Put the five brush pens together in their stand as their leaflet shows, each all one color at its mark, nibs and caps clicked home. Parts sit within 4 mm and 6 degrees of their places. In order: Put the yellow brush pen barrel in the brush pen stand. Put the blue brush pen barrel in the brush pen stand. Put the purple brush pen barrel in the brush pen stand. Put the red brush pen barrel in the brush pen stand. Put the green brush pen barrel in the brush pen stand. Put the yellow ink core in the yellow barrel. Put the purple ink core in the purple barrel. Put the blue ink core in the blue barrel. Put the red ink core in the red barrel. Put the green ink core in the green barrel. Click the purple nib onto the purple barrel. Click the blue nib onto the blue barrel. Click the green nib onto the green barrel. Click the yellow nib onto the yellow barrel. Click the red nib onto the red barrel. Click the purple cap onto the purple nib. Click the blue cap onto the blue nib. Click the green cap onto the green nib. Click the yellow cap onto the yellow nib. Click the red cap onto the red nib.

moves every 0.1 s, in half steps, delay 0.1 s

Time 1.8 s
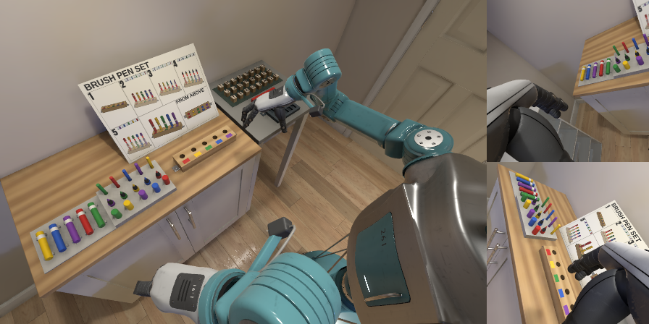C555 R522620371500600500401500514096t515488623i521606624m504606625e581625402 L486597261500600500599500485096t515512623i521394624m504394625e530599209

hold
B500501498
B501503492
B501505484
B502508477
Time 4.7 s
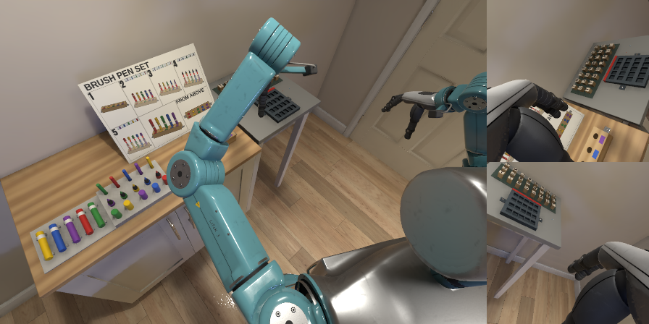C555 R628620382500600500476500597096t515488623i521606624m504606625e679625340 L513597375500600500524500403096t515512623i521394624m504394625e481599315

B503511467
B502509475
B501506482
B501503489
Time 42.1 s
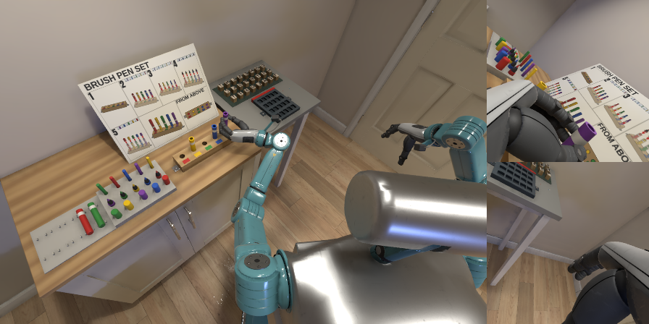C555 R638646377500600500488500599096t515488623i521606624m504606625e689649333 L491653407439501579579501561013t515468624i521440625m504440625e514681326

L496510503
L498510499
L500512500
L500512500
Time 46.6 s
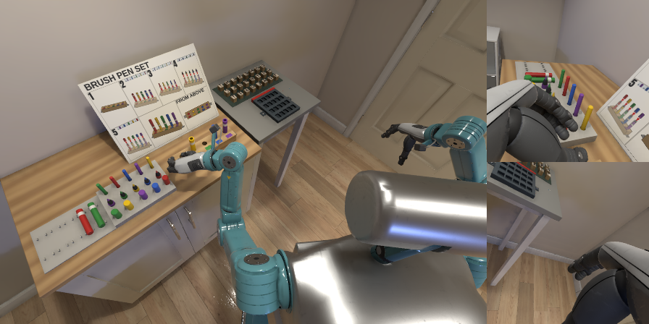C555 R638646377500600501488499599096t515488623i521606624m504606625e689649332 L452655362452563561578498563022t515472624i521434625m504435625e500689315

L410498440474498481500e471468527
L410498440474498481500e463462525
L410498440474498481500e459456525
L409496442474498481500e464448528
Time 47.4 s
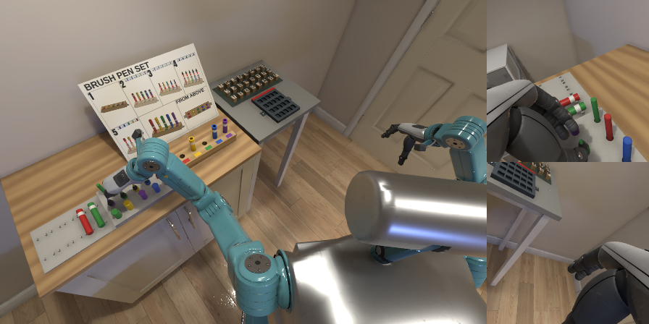C555 R638646377500600501488499599096t515488623i521606624m504606625e689649333 L414656335476592532576498564022t515472624i521434625m504435625e486670326

L408506444472498480500e449428506
L407520453471498482500e437448485
L408538460473500483500
L421554470477500485500
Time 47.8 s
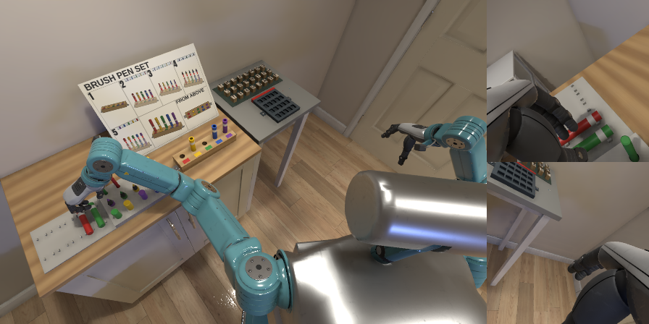C555 R638646377500600501488499599096t515488623i521606624m504606625e689649332 L395658323491599513576498565022t515472624i521434625m504435625e474656327

L441560478484498489500
L466544488490498494500
L486518497
hold
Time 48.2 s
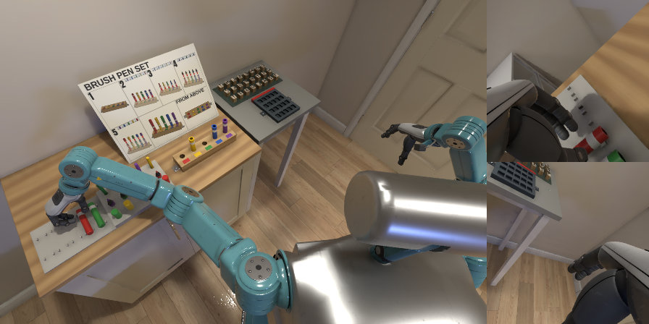C555 R638646377500600501488499599096t515488623i521606624m504606625e689649333 L383669317502600500575499566022t515472624i521434625m504435625e465654321

hold
L499508502501502503500
L498518503
L498526503
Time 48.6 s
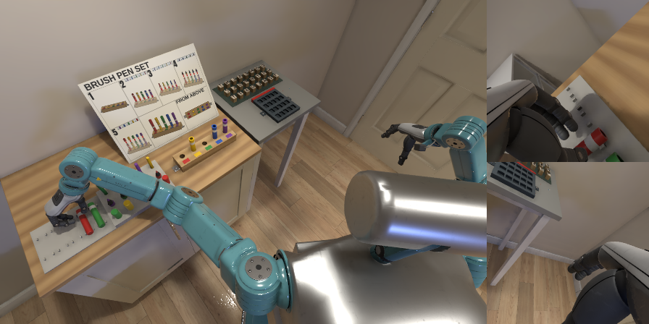C555 R638646377500600500488500599096t515488623i521606624m504606625e689649333 L382670317501600500575500566022t515472624i521434625m504435625e465654320

L499528502499500502500t500498500i500502500m500502500
L500520500t500496500i500505500m500504500
L500510500m500504500
L500504500t500497500i500505500m500504500
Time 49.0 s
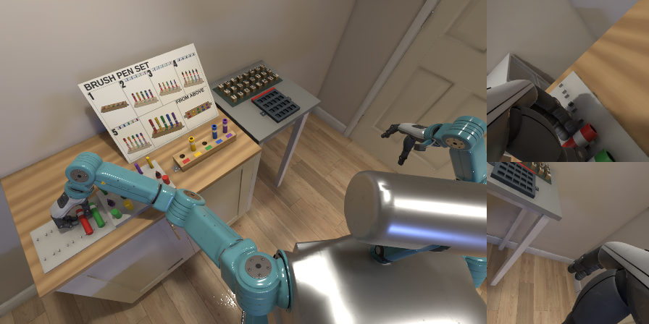C555 R638646377500600500488500599096t515488623i521606624m504606625e689649333 L382675318499600500576501565020t515471624i521435625m504436625e466658320

Lt500501500i500501500m500499500
Lt501494499i500504499m500501500
Lt501488496i500507497m500502498
Lt502484495i500509497m501504498
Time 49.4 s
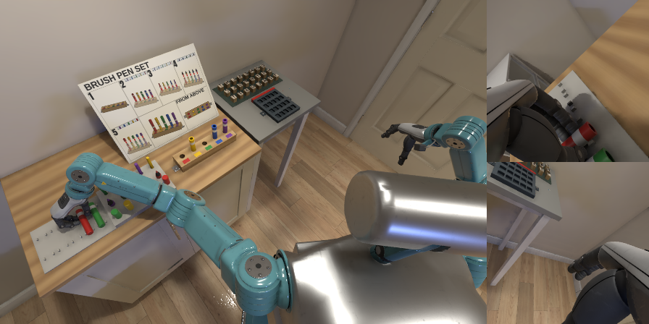C555 R638646377500600500488499599096t515488623i521606624m504606625e689649333 L382676318499600500576501565016t515470624i521439626m504438625e466658320

Lt501488497i500507498
L500498500t501488497i499508498m500504499
L500488500i499509497
L500474500t501488496m500505499
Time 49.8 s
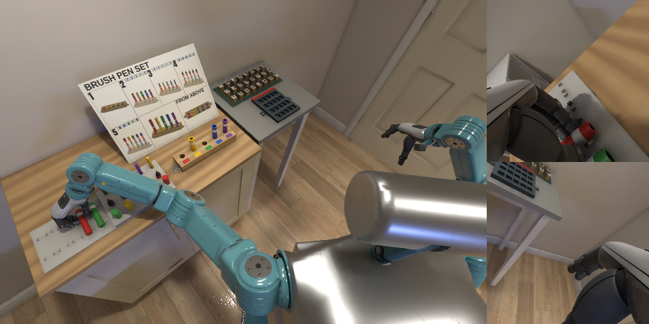C555 R638646377500600500488500599096t515488623i521606624m504606625e689649333 L382676318499600500576501565013t515467624i521439625m504438625e466658320

L506454501503500502500
L516440504508500507500t501487496
L532438509518502512500
L546442512526502519500t501486495
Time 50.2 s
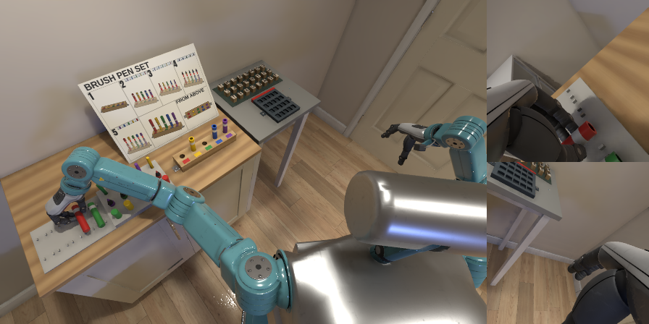C555 R638646377500600500488500599096t515488623i521606624m504606625e689649333 L383667318497600503576500565013t515468624i521440625m504439625e466655322

L554448514529502521500i500509497
L555452517529504521500
L558462523529504521500
L562474528528502520500
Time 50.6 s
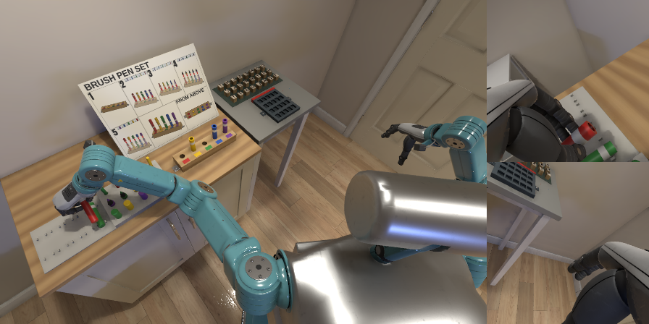C555 R638646377500600500488500599096t515488623i521606624m504606625e689649333 L394655322482596523577499564013t515468624i521440625m504439625e476657328

L566484534528502520500
L566490537529502521500
L565492539529502521500
L565492539529502523500
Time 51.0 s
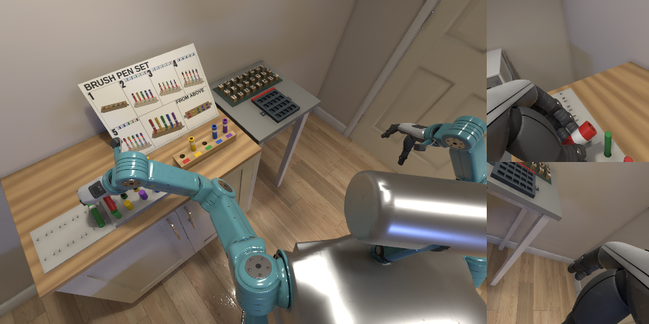C555 R638646377500600500488500599096t515488623i521606624m504606625e689649333 L405651329470586541579498562013t515468624i521440625m504439625e490663333

L565492539529502523500e570552486
L567494540529502521500e553568466
L565494539529504521500e544574454
L564494541529504521500e541572447
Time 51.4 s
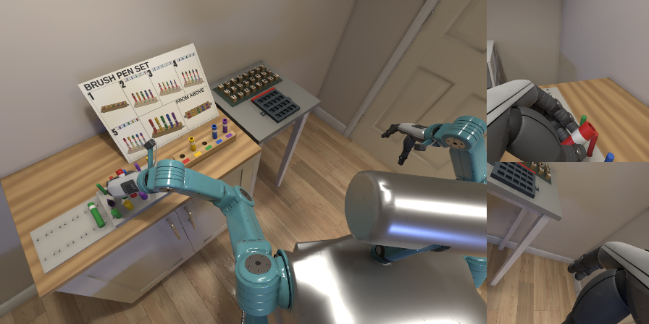C555 R638646377500600500488500599096t515488623i521606624m504606625e689649333 L421648339456566560580498560013t515467624i521440625m504439625e505674330

L563496542529504521500e536570440
L563498542529504521500e531568432
L560500545529504521500e523562426
L555504549529502521500e514556421
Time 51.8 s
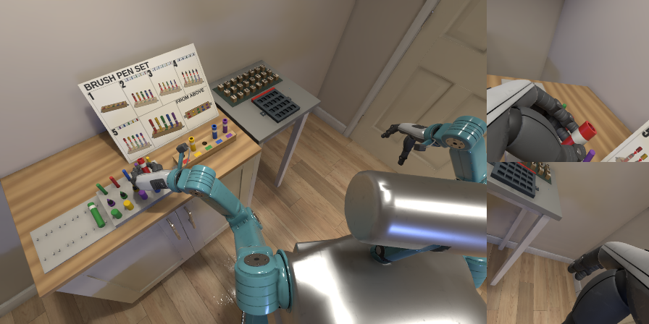C555 R638646377500600500488500599096t515488623i521606624m504606625e689649333 L434646348449544574582498558013t515467624i521440625m504439625e513689318

L549508555531502522500e503548421
L544514561531504522500e490540428
L542518565531504522500e476532436
L539522565528504520500t502486496e467520449
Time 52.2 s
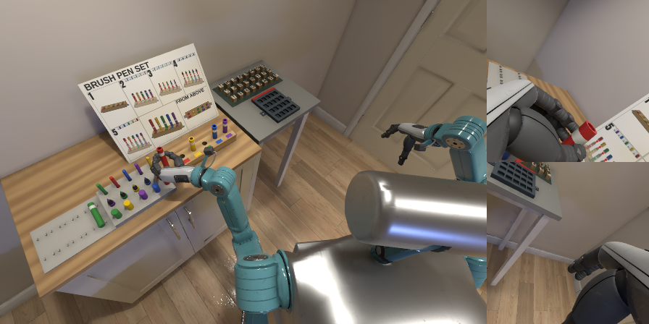C555 R638646377500600500488500599096t515488623i521606624m504606625e689649333 L445647360445518581583499556013t515467624i521440625m504439625e514700302

L535526565517504514500e462506474
L529528560508502507500e463498497
L516518537e474496506
hold
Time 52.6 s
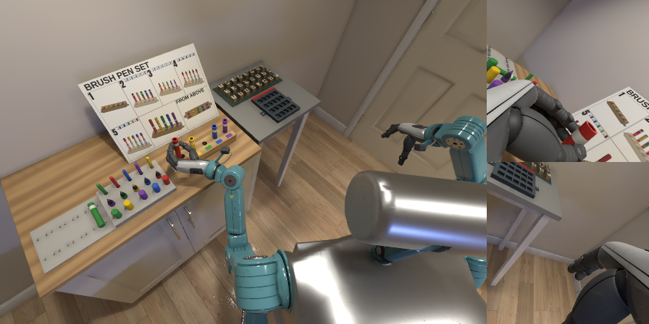C555 R638646377500600501488499599096t515488623i521606624m504606625e689649333 L452651372445501584584501555013t515467624i521440625m504439625e507702296

hold
L500500500
hold
L500504500501502498500
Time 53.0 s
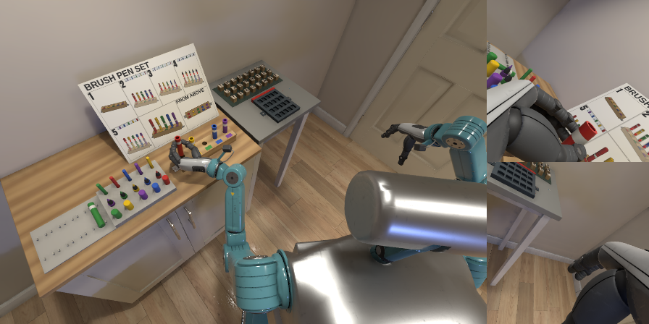C555 R638646377500600500488499599096t515488623i521606624m504606625e689649333 L453652375445501584584501555013t515467624i521440625m504439625e506701296

L498508499500500496500e493500496
L498512499498500495500e490500497
L499512502e490500497
L499512502e490502492
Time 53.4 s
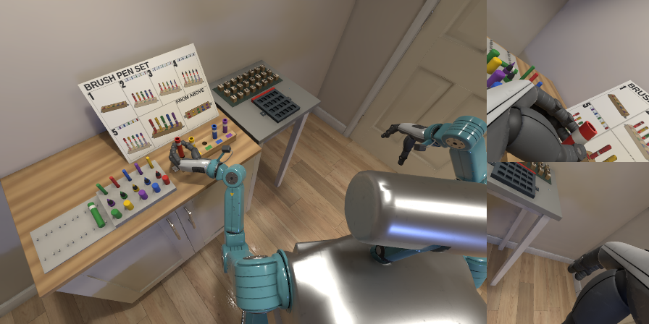C555 R638646377500600500488499599096t515488623i521606624m504606625e689649333 L453654375446502584584499555013t515467624i521440625m504439625e505701295

L500512500e489500491
L500512500e489500491
L500510500e490500492
L500510500e490502492
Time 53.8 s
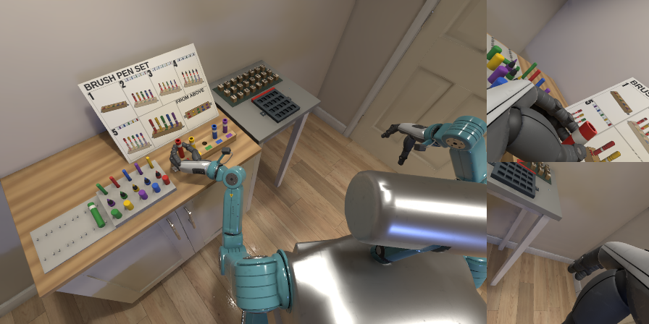C555 R638646377500600500488499599096t515488623i521606624m504606625e689649333 L453657375446503584584499554013t515467624i521440625m504439625e503702294

L500512500e489502491
L500512500e489500491
L500512500e490500492
L500512500e490500492
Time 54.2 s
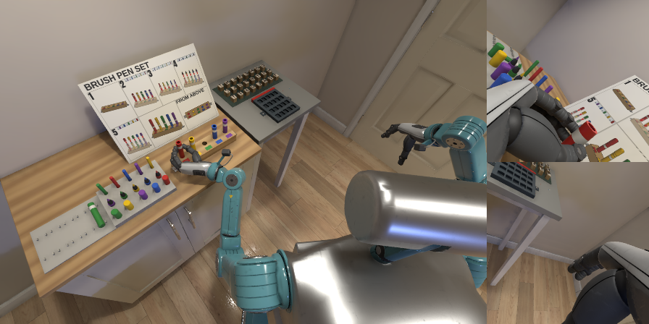C555 R638646377500600500488499599096t515488623i521606624m504606625e689649333 L453659375446503584584499554013t515467624i521440625m504439625e500702292

L500512500e490500494
L500510500e490500494
L500512500e490500494
L500512500e490500492
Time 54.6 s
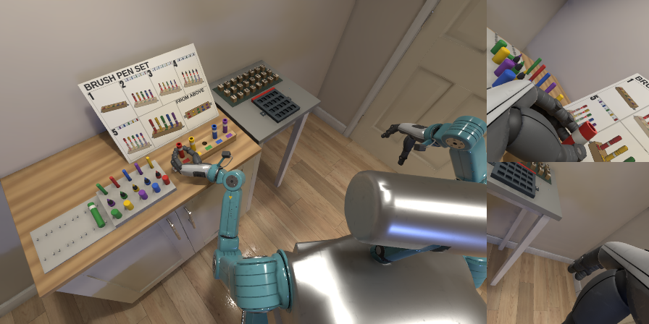C555 R638646377500600500488500599096t515488623i521606624m504606625e689649333 L453661375446503584584499554013t515467624i521440625m504439625e498702290

Le493500496
hold
hold
Lt501493498i499504499m500502499
L500502500t499500500i499500500m500501500
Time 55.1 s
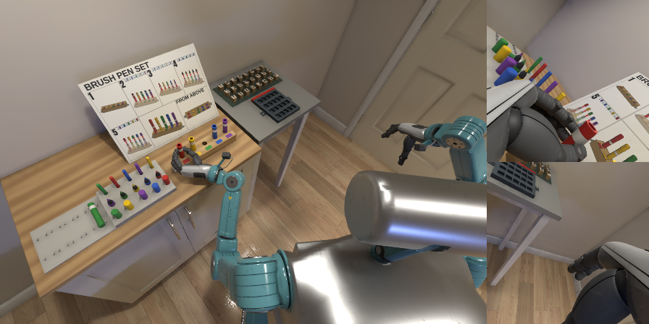C555 R638646377500600500488500599096t515488623i521606624m504606625e689649333 L453662375446502584584499554013t516468624i521440625m504439625e497702290

Lt500501500i500499500m500499500
Lt500501500i501498500m500498500
Lt500502500i501498500m500497500
Li500498500
hold
Li500498500m500499500
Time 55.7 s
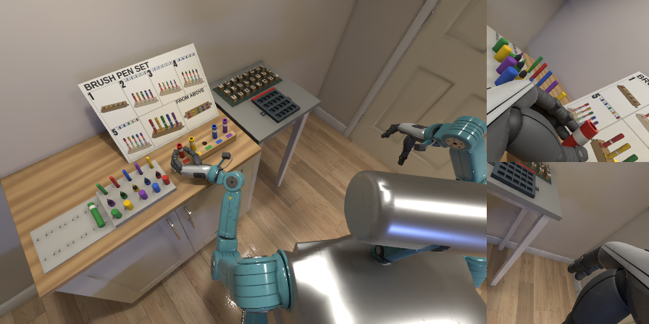C555 R638646377500600500488500599096t515488623i521606624m504606625e689649333 L453663375446503584584499554019t516471624i522437625m504436625e497702289

Lm500499500
Lt500501500i500499500
hold
L500498500
L509494484
L523488455
L517480436494498494500
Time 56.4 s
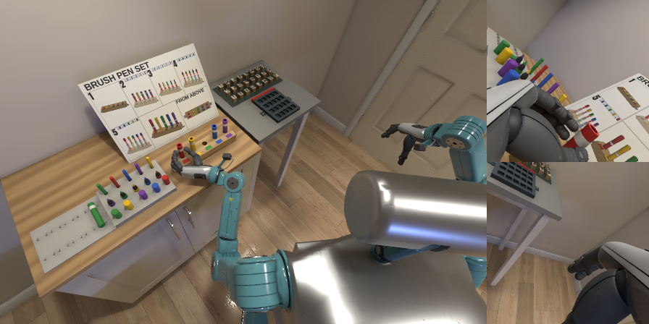C555 R638646377500600500488500599096t515488623i521606624m504606625e689649333 L454662373446503584584499554022t515472624i521435625m504435625e497702289

L490472435481496485500e497500494
L467470440471498479500e481490517
L456472443467498477500e474484531
L450476447467496477500e482482545
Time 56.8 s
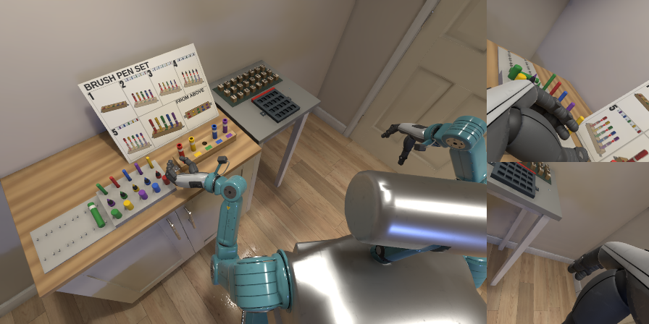C555 R638646377500600500488499599096t515488623i521606624m504606625e689649333 L451657359446521581583497556022t515472624i521435625m504435625e497703287

L442482452468496475500e488478555
L438490456468498475500e487474559
L434494458467498477500e485468563
L430496461467496477500e484462566
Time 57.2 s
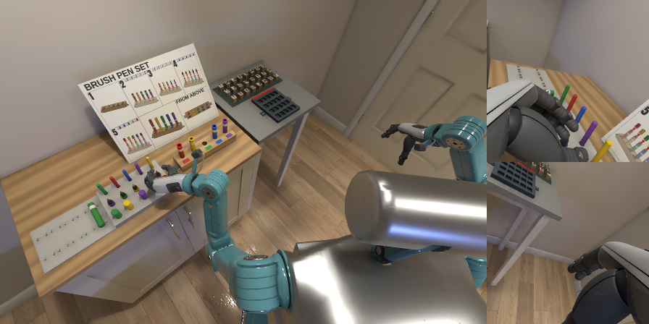C555 R638646377500600500488499599096t515488623i521606624m504606625e689649332 L439655349451549572581496558022t515472624i521435625m504435625e493698298

L429496463469496478500e480454564
L429496463469496478500e474448559
L428498460467496477500e468444553
L427498462467498477500e465440547
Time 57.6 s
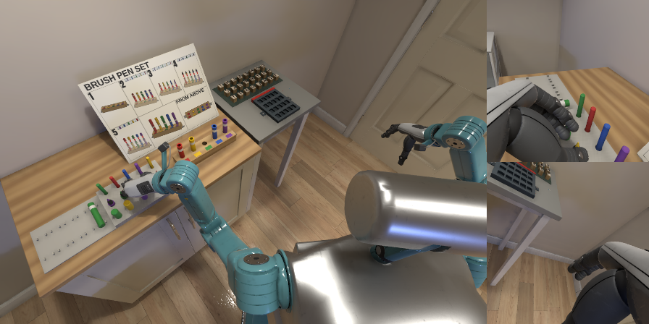C555 R638646377500600501488499599096t515488623i521606624m504606625e689649333 L424655340460572557579496561022t515472624i521435625m504435625e489688311

L429498463467498477500e461438540
L429498463467496477500e461436533
L429498463467496477500e459436528
L428500464468496480500e462436522
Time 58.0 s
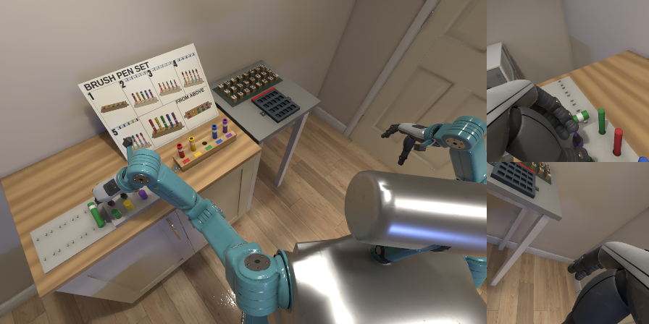C555 R638646377500600501488499599096t515488623i521606624m504606625e689649333 L410656331475589537578496563022t515472624i521435625m504435625e481675320

L431504468468498480500e465436517
L434514475468498480500e470440513
L438532484468496480500e475446509
L447550496471496482500e483460506
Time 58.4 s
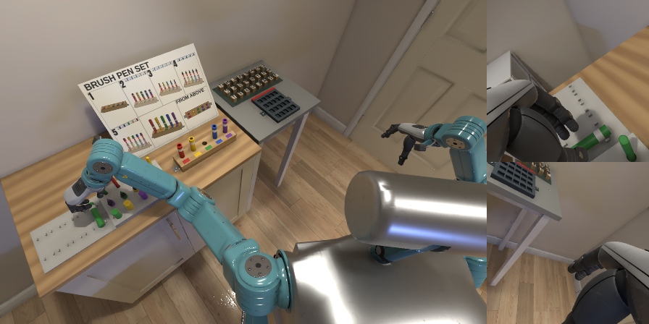C555 R638646377500600501488499599096t515488623i521606624m504606625e689649333 L396658324491598515576497565022t515472624i521435625m504435625e473661324

L460562503476498486500e488484498
L476552502483500493500
L488526500
hold
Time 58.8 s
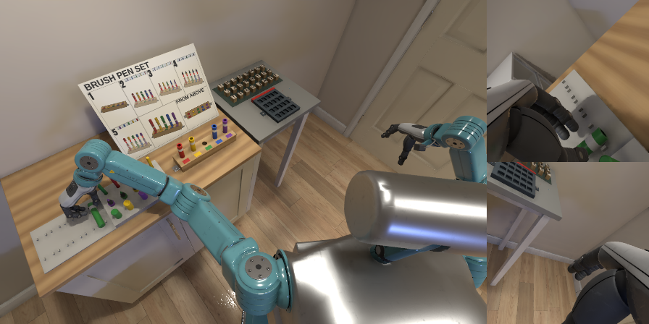C555 R638646377500600500488500599096t515488623i521606624m504606625e689649333 L389669324501600500575499566022t515472624i521435625m504435625e470656324

hold
L502500501500500500500
L501506503
L501516503
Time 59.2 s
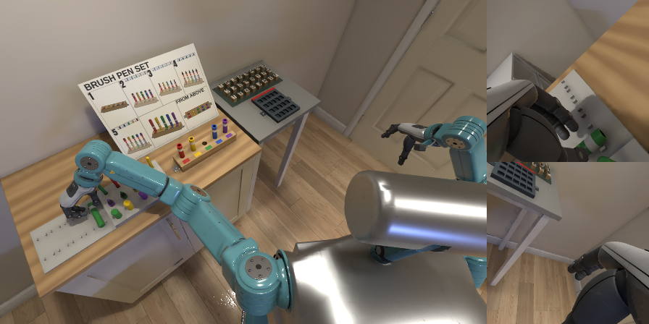C555 R638646377500600500488500599096t515488623i521606624m504606625e689649333 L389669324500600500575500566022t515472624i521435625m504435625e470656324

L499526502
L500528500
L500524500t500495500i500505500m500505500
L500516500
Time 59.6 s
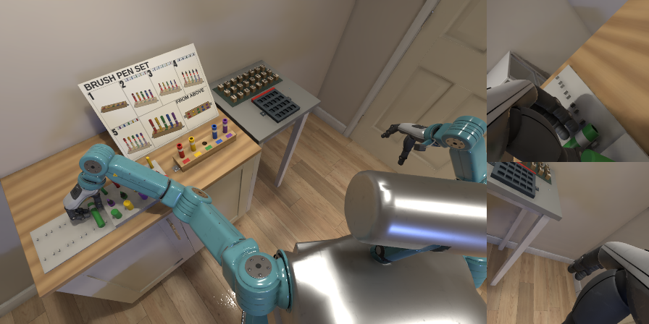C555 R638646377500600500488500599096t515488623i521606624m504606625e689649333 L389674324500600500576500566022t515472624i521435625m504435625e471659323

L500508500i500505500m500505500
Lt500499500i500501500m500501500
Lt500493498i499504498m500502499
Lt501487496i499508497m500504498
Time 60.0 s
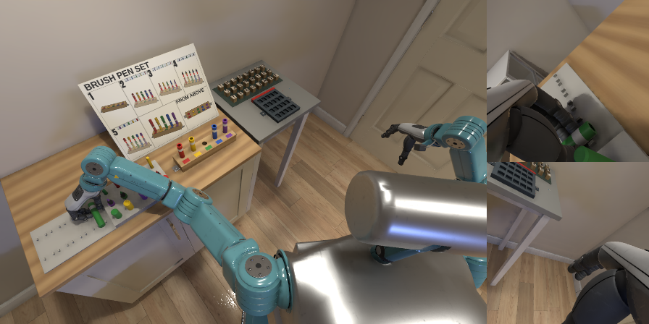C555 R638646377500600500488499599096t515488623i521606624m504606625e689649333 L389676324500600500575500566016t515469625i521439626m504439626e471660323

Lt501484495i499510497m500505498
Lt501486495m500505498
Lt501485496i500510497m500506498
L500494500
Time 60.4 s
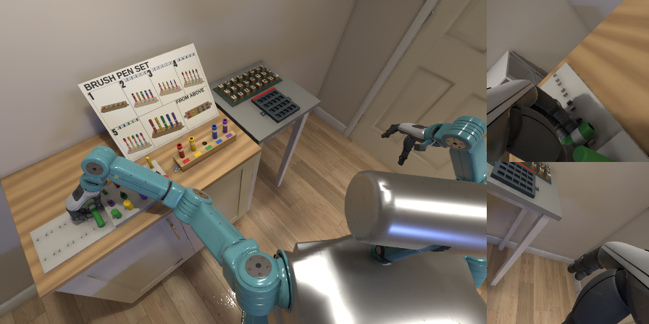C555 R638646377500600500488500599096t515488623i521606624m504606625e689649333 L389676324500600500575500566013t515467624i521440625m504439625e471660323

L500480500
L503458499503500504500
L509436496506500506500
L519424495513500510500
